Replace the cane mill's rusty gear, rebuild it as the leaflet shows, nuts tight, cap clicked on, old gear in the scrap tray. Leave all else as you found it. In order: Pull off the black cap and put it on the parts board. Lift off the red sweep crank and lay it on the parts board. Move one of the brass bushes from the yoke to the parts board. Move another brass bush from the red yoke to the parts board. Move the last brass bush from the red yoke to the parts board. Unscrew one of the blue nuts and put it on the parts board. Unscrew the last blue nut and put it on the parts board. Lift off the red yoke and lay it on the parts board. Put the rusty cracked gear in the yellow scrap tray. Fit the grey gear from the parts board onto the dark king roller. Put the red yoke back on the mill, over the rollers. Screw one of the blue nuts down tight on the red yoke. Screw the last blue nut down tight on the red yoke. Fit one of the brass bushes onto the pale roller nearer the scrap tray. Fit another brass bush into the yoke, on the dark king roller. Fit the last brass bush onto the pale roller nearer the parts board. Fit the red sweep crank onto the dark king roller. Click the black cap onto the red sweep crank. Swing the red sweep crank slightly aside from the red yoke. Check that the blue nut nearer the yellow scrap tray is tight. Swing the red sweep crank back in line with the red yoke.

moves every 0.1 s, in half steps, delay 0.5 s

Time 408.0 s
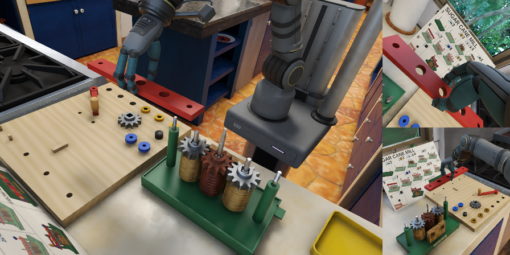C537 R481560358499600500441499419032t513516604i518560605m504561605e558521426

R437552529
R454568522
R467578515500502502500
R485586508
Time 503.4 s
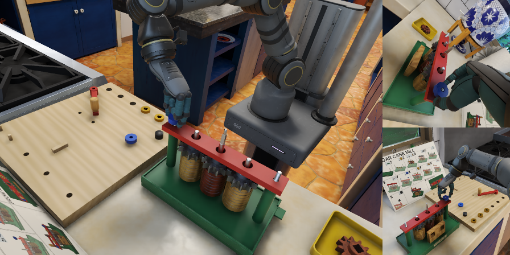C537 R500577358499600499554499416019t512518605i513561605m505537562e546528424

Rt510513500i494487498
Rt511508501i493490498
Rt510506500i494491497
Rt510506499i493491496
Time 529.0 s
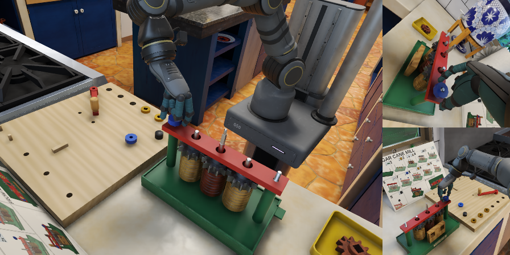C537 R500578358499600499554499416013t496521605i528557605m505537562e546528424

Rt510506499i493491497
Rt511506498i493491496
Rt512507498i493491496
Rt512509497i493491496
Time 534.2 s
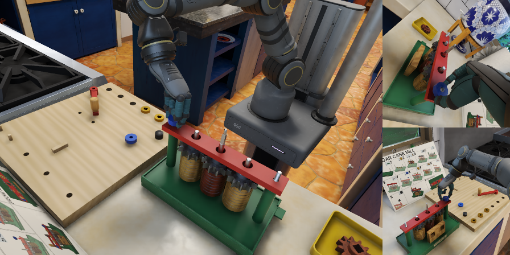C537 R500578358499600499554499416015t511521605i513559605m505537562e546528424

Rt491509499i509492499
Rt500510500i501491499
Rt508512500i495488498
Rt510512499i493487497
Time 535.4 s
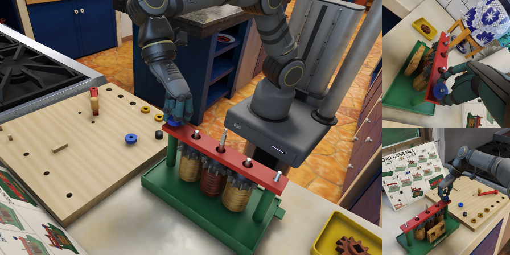C537 R500578358499600499554499416006t500527605i525553605m505537562e546528424

hold
Rt502497500i497502500
Rt500494500i499504500
Ri501505500
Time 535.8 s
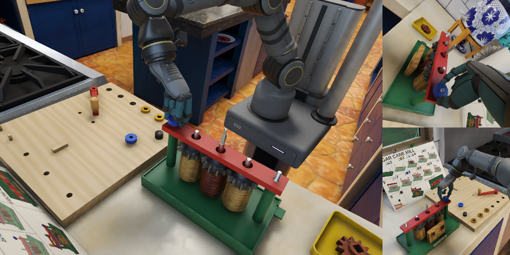C537 R500578358499600499554499416012t506523605i518557605m505537562e546528424

Rt494497500i506502500
Rt488502500i511498500
Rt484506500i514494500
Rt488508499i511492499
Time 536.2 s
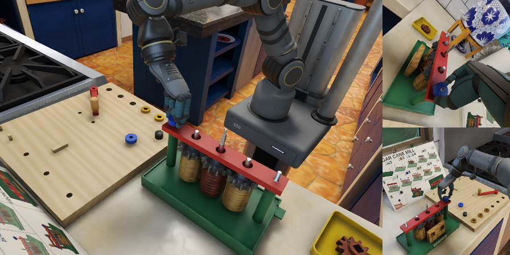C537 R500578358499600499554499416015t512520605i512559605m505537562e546528424

Rt496509499i504491499
Rt505512500i497489498
Rt510513500i493488497
Rt511508501
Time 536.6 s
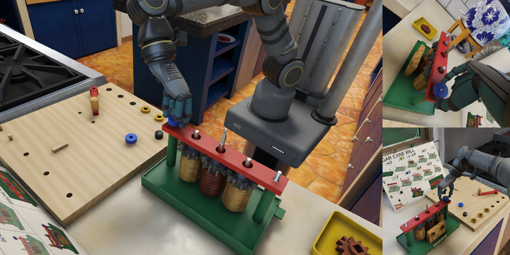C537 R500578358499600499554499416019t504517605i521561605m505537562e546528424

Rt510506500i494491498
Rt510506499i494491497
Rt511506499i493491497
Rt511507498i492491496
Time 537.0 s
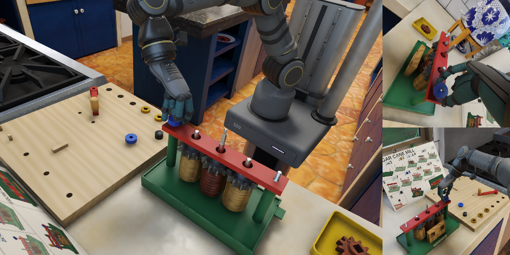C537 R500578358499600499554499416004t498528605i527552605m505537562e546528424

Rt511508497i492491496
Rt511509497i493490496
Rt511510497i495489497
Ri497489497
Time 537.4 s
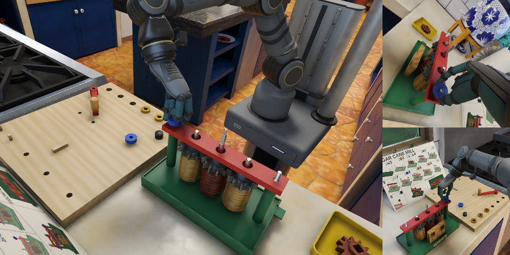C537 R500578358499600499554499416006t501527605i525553605m505537562e546528424

Rt504498500i497501500
Rt502495500i499504500
Rt501494500i500505500
Rt497496500i503503500
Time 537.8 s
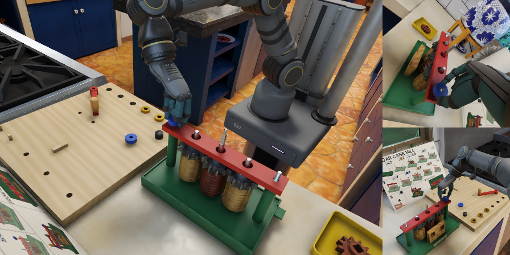C537 R500578358499600499554499416012t507523605i516557605m505537562e546528424

Rt490500500i509500500
Rt485505500i514495500
Rt486508499i514492499
Rt493509499i507492499
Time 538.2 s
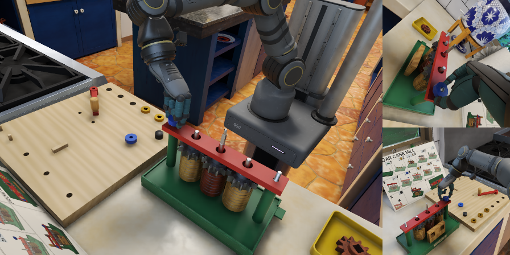C537 R500578358499600499554499416017t512519605i513560605m505537562e546528424

Rt502511500i499490499
Rt508512500i493488498
Rt510512500i493488497
Rt510506500i494491497
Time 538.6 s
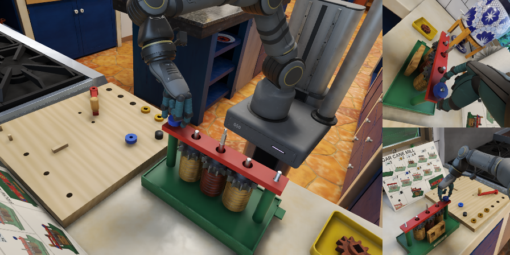C537 R500578358499600499554499416017t500519605i524560605m505537562e546528424

Ri493491497
Rt511505499
Rt511506498i493491496
Rt511508497i493491496
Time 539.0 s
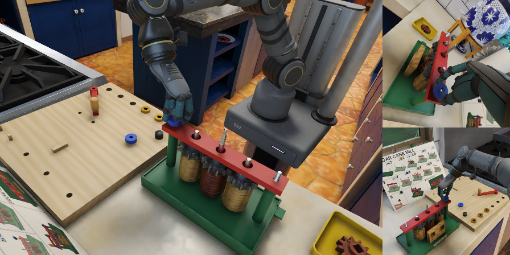C537 R500578358499600499554499416004t498528605i527552605m505537562e546528424

Rt511509497i493490496
Rt511510497i494490496
Ri495489497
hold
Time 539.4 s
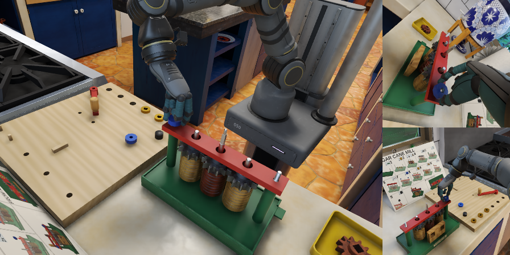C537 R500578358499600499554499416008t502526605i524554606m505537562e546528424

Rt502497500i498502500
Rt500494500i499505500
Rt498495500i501504500
R500500500t493497500i507502500
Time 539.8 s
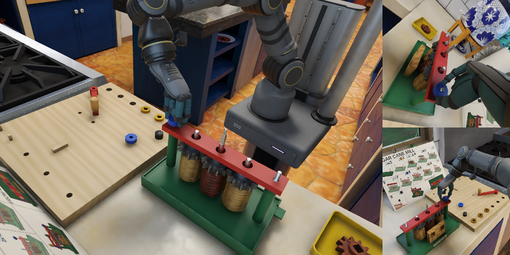C537 R500578358499600499554499416013t509522605i516557605m505537562e546528424

Rt487502500i513497500
Rt485507499i515493499
Rt490509499i510492499
Rt498510500i502491499
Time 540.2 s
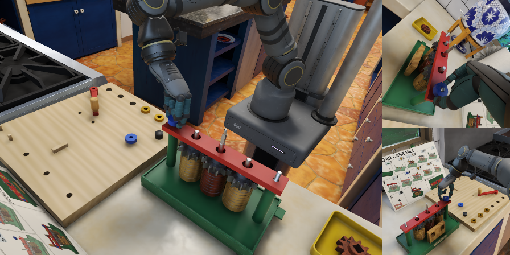C537 R500578358499600499554499416018t512518605i513561605m505537562e546528424

Rt506512500i495489498
Rt509513499i492488497
Rt510507500i494491498
Ri494491498
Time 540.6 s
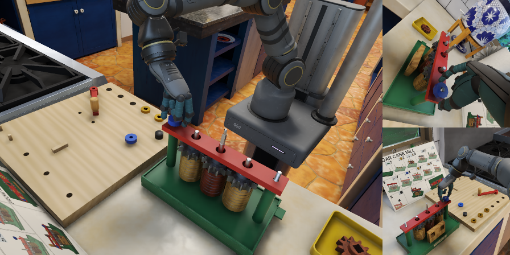C537 R500578358499600499554499416015t498520605i527558605m505537562e546528424

Rt510506499i494491497
Rt511506498i493491496
Rt512507498i493491496
Rt512508497i493491496
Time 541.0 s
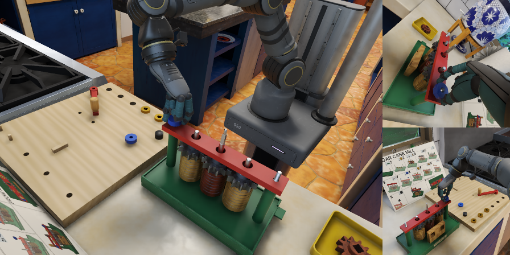C537 R500578358499600499554499416004t499528605i526552605m505537562e546528424

Rt511510497i493490496
Rt510511497
Rt509512497i497489497
Rt503498500i497502500
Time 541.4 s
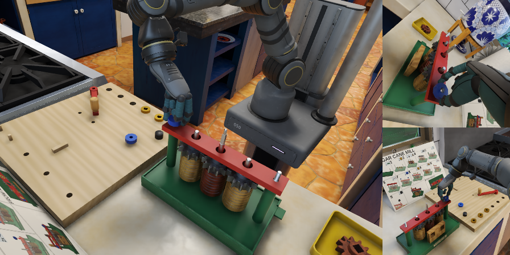C537 R500578358499600499554499416009t502525605i523554605m505537562e546528424

Rt501495500i498505500
Rt500495500
Rt496497500i504503500
Rt490501500i511499500
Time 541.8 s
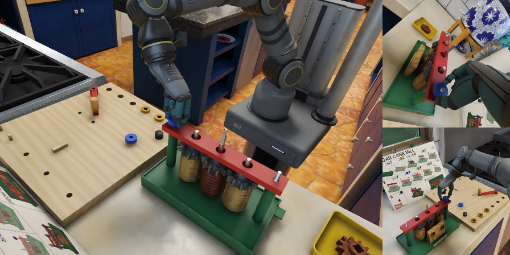C537 R500578358499600499554499416013t510522605i514557605m505537562e546528424

Rt485505500i515495500
Rt487508499i513493500
Rt494509499i505492499
Rt504511500i498489499
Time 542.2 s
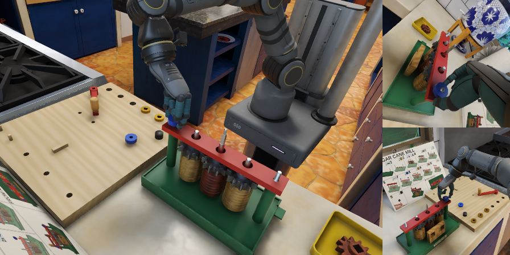C537 R500578358499600499554499416020t511517605i512561605m505537562e546528424

Rt509513500i493487497
Rt511508500
Ri494491497
Rt510506500i493491497
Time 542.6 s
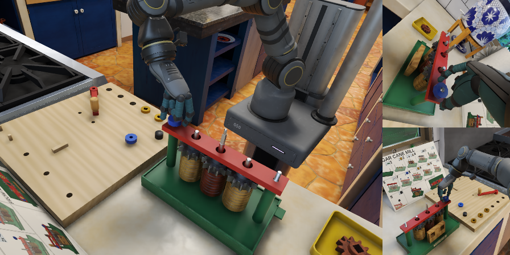C537 R500578358499600499554499416013t496522605i528557605m505537562e546528424

Rt510506499
Rt511507498i493491496
Rt511508497i493491496
Rt512509497i493490496
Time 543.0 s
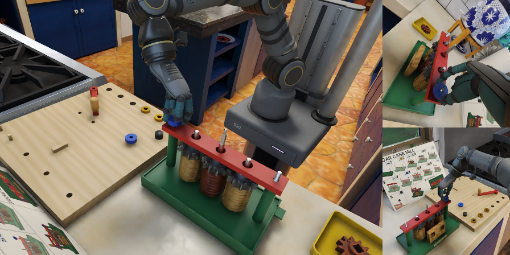C537 R500578358499600499554499416004t499528605i527552605m505537562e546528424

Ri494490497
Rt509511497i495489497
Rt504499500i496501500
Rt502496500i498503500
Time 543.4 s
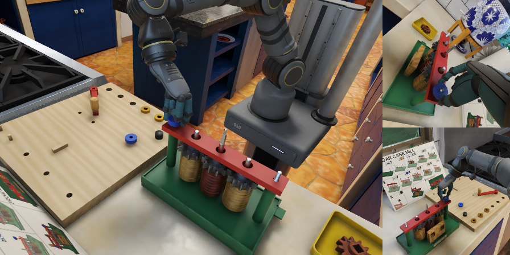C537 R500578358499600499554499416009t503524605i522555605m505537562e546528424

Rt500495500i499505500
Rt497496500i502503500
Rt491499500i508501500
Rt486504500i513496500
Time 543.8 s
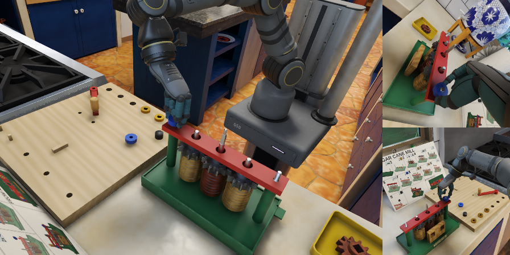C537 R500578358499600499554499416013t511522605i513558605m505537562e546528424

Rt486507499i515493499
Rt491509499i509492499
Rt500510500i501491499
Rt507512500i494488498
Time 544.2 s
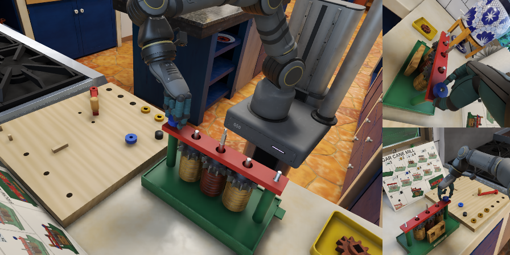C537 R500578358499600499554499416020t510517605i513562605m505537562e546528424

Rt510513499i492488497
Rt510507500i494491497
Rt510506500i494491497
Rt510506499i494491497
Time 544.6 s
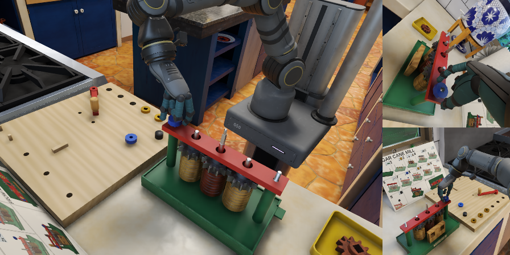C537 R500578358499600499554499416010t495523604i529555605m505537562e546528424

Rt511506498i493492496
Rt512507497i493491496
Rt512508497i493491496
Rt511510497i494490497
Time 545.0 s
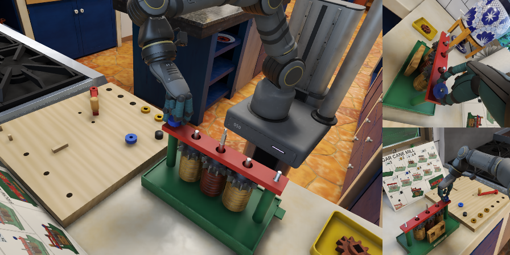C537 R500578358499600499554499416005t499528605i526553605m505537562e546528424

Rt510511497
Ri497489497
Rt503498500i498502500
Rt501495500i499505500
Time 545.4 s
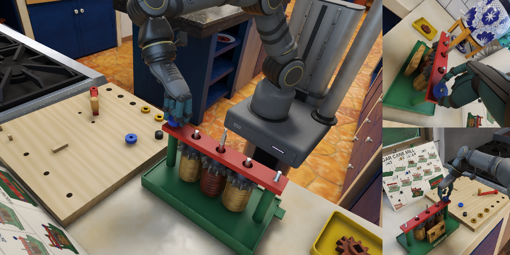C537 R500578358499600499554499416010t503524605i521555605m505537562e546528424

Rt499495500i501505500
Rt495497500i506502500
Rt488501500i511498500
Rt485506500i515494500
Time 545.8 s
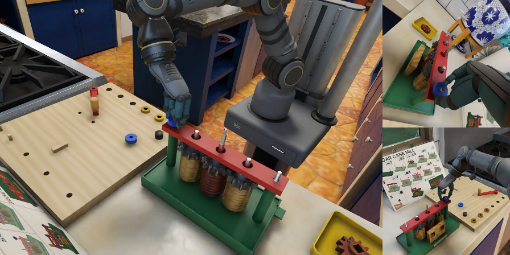C537 R500578358499600499554499416013t512522605i513557605m505537562e546528424

Rt488508500i511492500
Rt496510499i504491499
Rt505512500i496489498
Rt510513500i493488497
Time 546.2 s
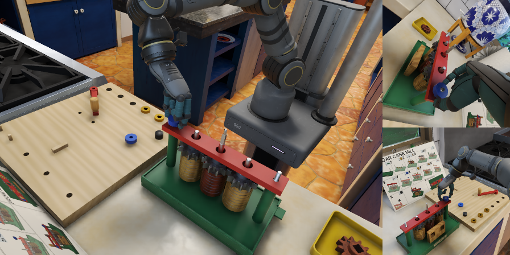C537 R500578358499600499554499416020t509517605i516562605m505537562e546528424

Rt510507500i493490497
Rt510506500i494491497
Rt510505499i493491497
Rt510506499i493491497
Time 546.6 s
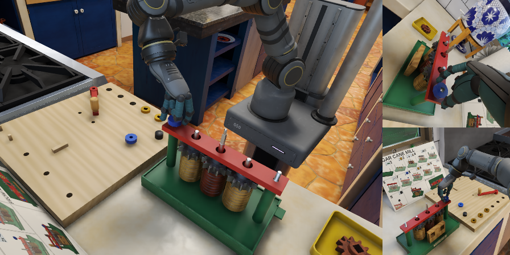C537 R500578358499600499554499416008t496525605i528553605m505537562e546528424

R498500502t511507498i493491496
Rt511508497i493491496
Rt511509497i494490496
Rt510510497i494489497
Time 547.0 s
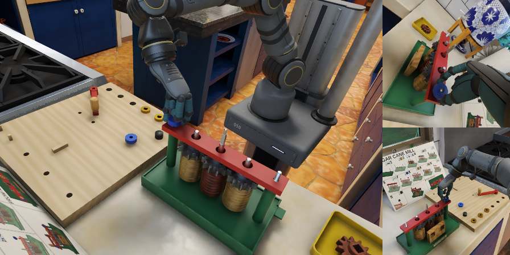C537 R500578358499600499554499416006t500527605i526553605m505537562e546528424

hold
Rt503498500i497501500
Rt501496500i499504500
Rt500495500i499505500
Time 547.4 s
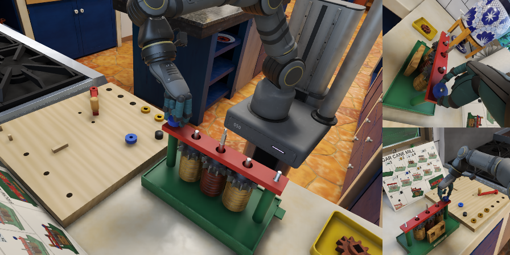C537 R500578358499600499554499416011t506523605i519556605m505537562e546528424

Rt497496500i503503500
Rt490499500i509500500
Rt485504500i514495500
Rt486508499i514493499
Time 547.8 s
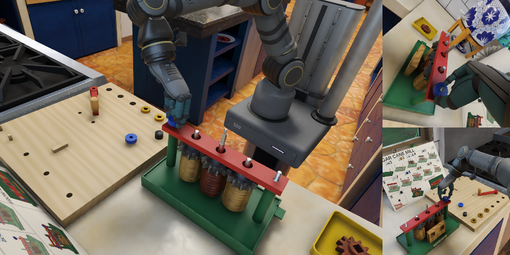C537 R500578358499600499554499416015t512520605i513559605m505537562e546528424

Rt493509499i508492499
Rt502511500i499490499
Rt508513500i493488498
Rt509512500i492488497
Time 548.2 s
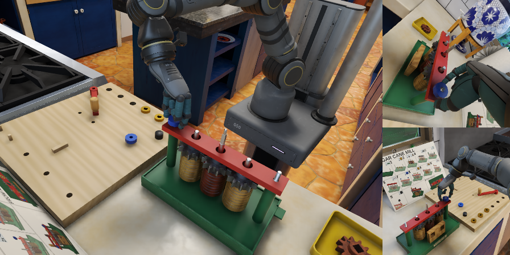C537 R500578358499600499554499416020t506517605i518562606m505537562e546528424

Rt510506500i494491497
Ri494491497
Rt511506499
Rt511506498i493491496
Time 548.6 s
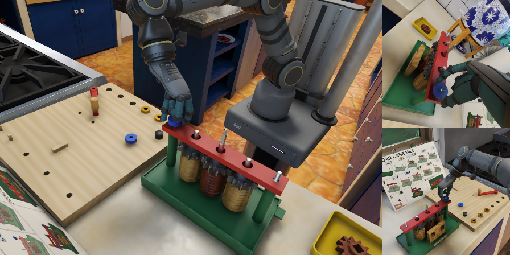C537 R500578358499600499554499416006t497527605i528553605m505537562e546528424

Rt512507497i493491496
Rt512508497i493491496
Rt511510497i493490496
Rt510511497
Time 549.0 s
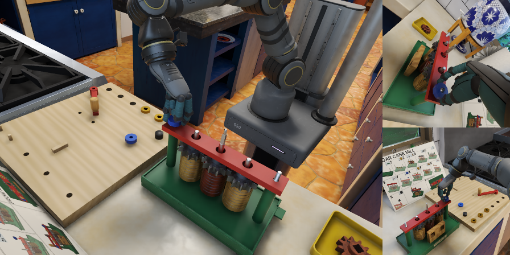C537 R500578358499600499554499416006t500527605i525553606m505537562e546528424

Ri497489497
Rt504497500i498503500
Rt503494500i499505500
Rt500495500i501505500
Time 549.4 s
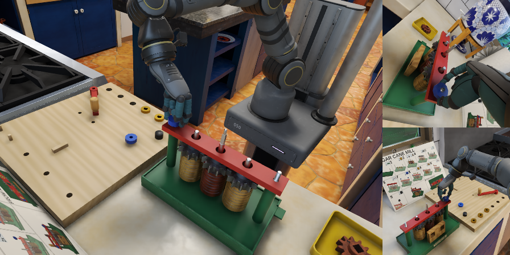C537 R500578358499600499554499416012t506523605i518557605m505537562e546528424

Rt493498500i506502500
R500500500t487503500i512497500
Rt485507500i515493500
Rt489508500i510492500
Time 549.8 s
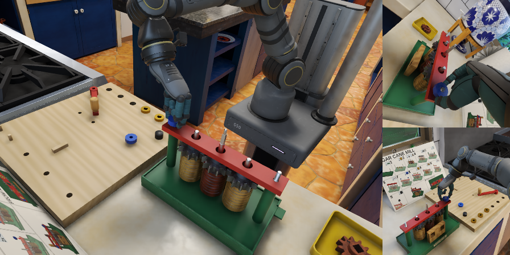C537 R500578358499600499554499416015t511520605i513559605m505537562e546528424

Rt498510500i502491499
Rt506512500i495489498
Rt510513500i493487497
Rt510507500i494490497
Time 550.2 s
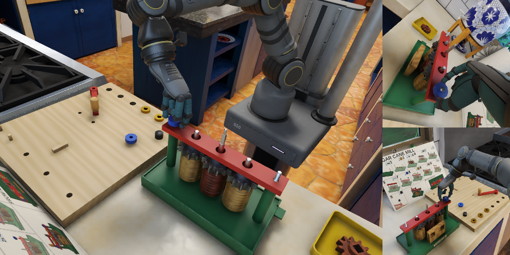C537 R500578358499600499554499416018t503518605i522561605m505537562e546528424

Rt510506500i494491497
Rt510506499i493491496
Rt511506498i493492496
Rt512506498i493492496
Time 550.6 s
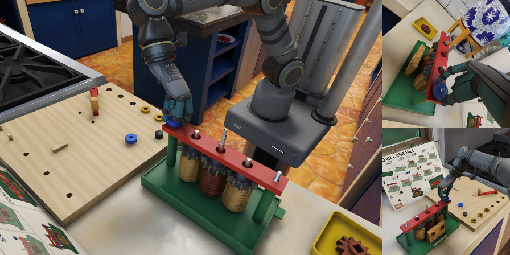C537 R500578358499600499554499416004t498528605i527552605m505537562e546528424

Rt513507498i493491497
Rt513508498i493491497
Rt513509498i494490497
hold
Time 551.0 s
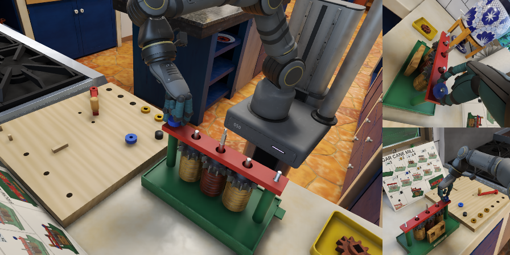C537 R500578358499600499554499416006t500527605i524553605m505537562e546528424

Rt507497500i496502500
Rt505494500i497504500
Rt504493500i499505500
Rt497496500i504503500
